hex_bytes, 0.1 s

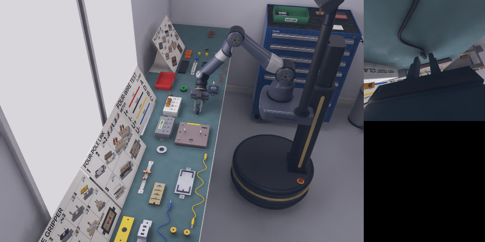R 97 1313 1628, -14 71 -69, 98 0 -20, 25. Base. Camera 1335, 0 65 76, 100 0 0

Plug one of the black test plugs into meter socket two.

814800811800800800C5F800800800
